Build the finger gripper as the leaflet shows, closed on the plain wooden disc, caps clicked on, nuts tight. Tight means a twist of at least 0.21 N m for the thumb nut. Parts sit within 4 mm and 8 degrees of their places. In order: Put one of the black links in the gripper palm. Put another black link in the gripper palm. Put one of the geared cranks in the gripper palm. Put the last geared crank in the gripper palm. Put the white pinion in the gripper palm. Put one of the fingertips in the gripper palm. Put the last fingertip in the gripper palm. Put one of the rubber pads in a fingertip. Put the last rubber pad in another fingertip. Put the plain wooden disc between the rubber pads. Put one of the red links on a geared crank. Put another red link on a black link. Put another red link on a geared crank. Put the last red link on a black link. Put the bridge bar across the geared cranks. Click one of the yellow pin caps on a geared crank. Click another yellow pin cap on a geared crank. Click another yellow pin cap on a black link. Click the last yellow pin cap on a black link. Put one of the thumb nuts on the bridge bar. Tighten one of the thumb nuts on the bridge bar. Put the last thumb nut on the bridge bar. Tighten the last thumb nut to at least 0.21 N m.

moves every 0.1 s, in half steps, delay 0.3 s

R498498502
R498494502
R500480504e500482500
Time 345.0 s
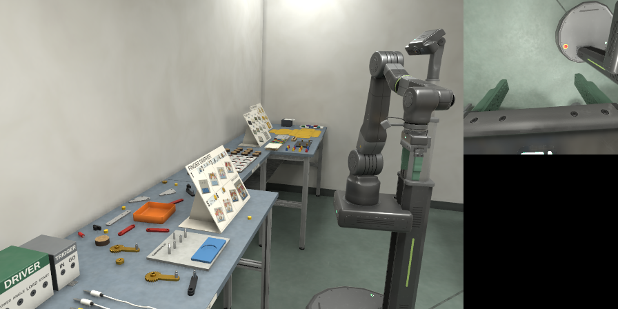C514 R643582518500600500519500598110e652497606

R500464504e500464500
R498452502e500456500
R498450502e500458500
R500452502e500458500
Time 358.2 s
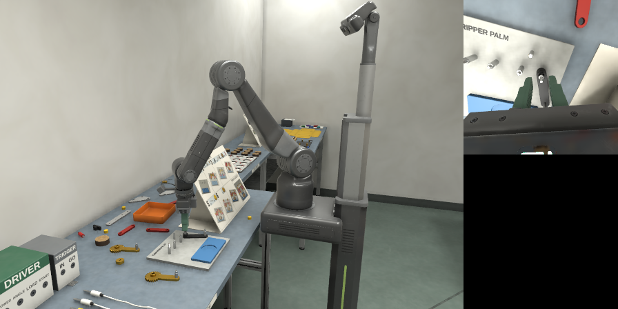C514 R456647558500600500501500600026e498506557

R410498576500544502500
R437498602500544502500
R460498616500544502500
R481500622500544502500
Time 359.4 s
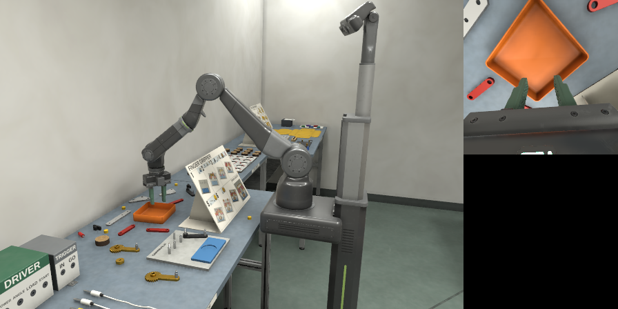C514 R422643609500600499582500557042e483518591

R535498619500500502500
R539498619
R541498619
R542498617
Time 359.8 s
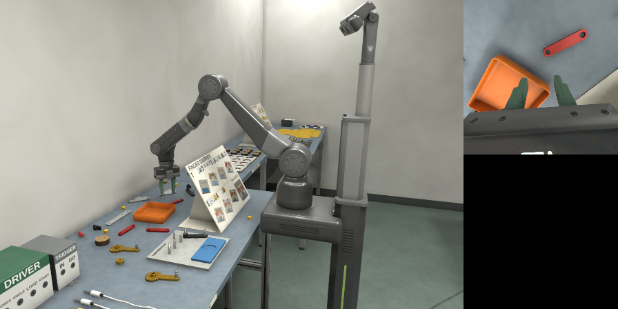C514 R429643640500600500588500547042e484519606

R544502615
R546508612
R543516605
R532530571
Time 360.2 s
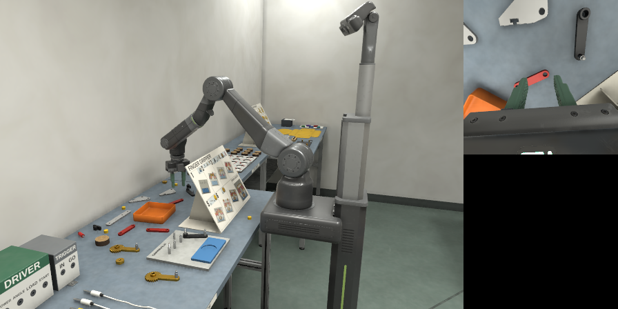C514 R437643666500600499588501547042e489522622

R519536538
R509522513
R504506502
hold
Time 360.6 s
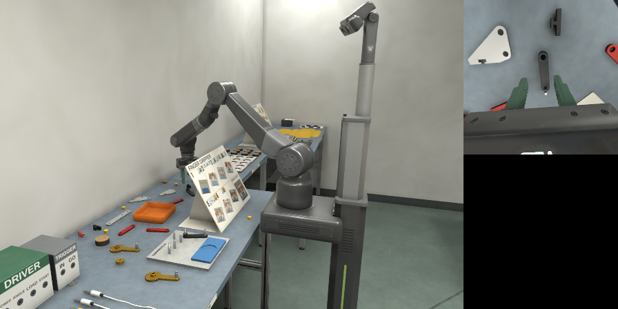C514 R446648688500600499588501547042e492528635

R500498496
hold
hold
R500498496
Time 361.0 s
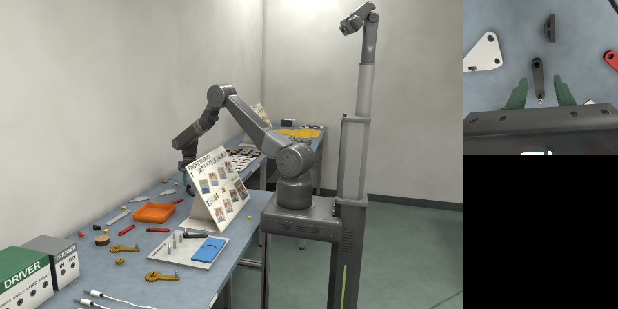C514 R447651690500600500588500547042e491530637

R499496494
hold
hold
hold
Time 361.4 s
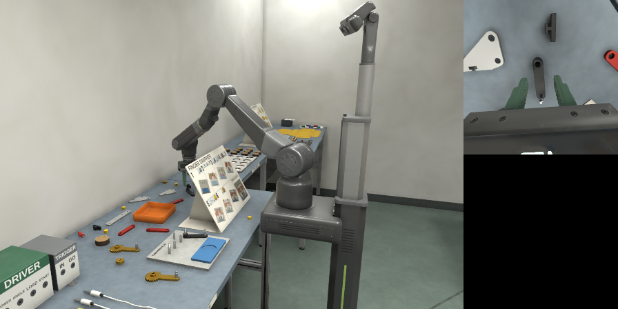C514 R447651690500600500588500547042e491530637

R500524496
R498546496500502500500
R496546498
R500534498
R502518498
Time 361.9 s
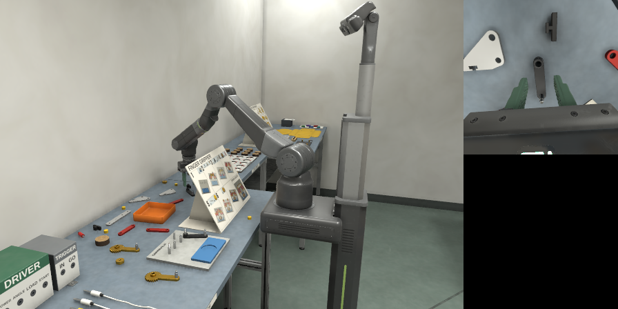C514 R447652689500600500588500547042e490531637

R502504498
hold
R502498498500500500460
R502498498500500500460
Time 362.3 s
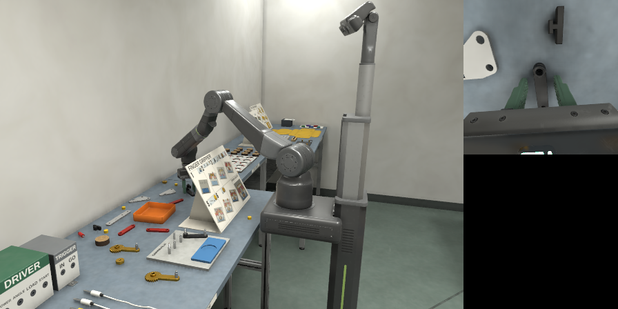C514 R446661689500600500589500547042e488536639

R502498498500500500460
R502498498500500500468
hold
hold
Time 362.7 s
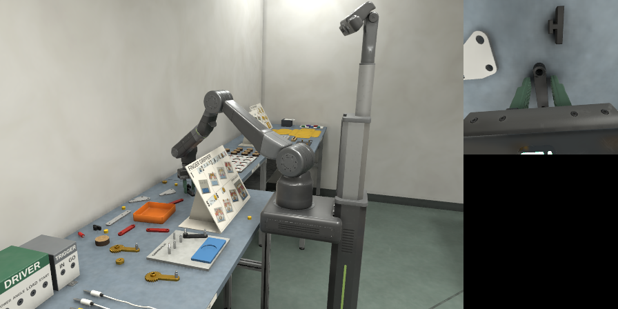C514 R446661689500600500589500547021e488536639

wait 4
R500466496
R495434486
R482422457502496500500
R467430427500494500500
R455454404500494500500
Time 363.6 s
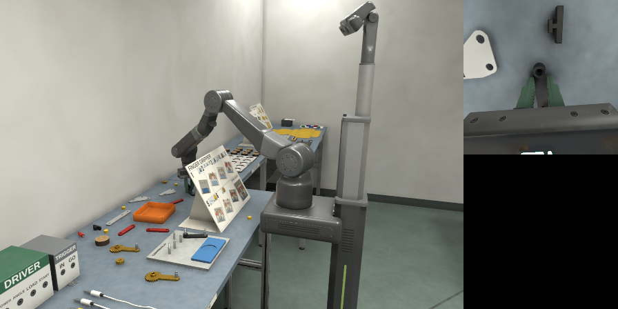C514 R446658689500600499589500547019e489535638

R452480392500492500500
R452496386500492500500
R454498386500492500500
R458498383498492500500
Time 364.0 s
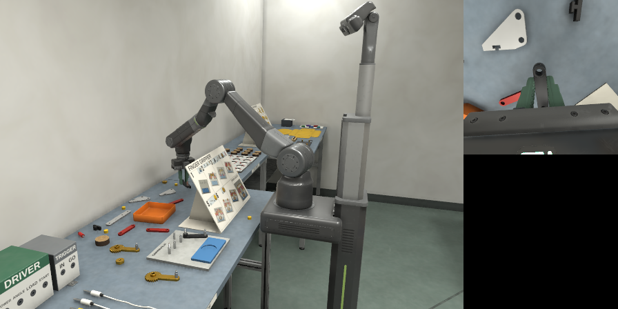C514 R439644675500600500587500550019e489524627

R462498383498492500500
R464498383500492500500
R467498380500492500500
R475498380498492500500
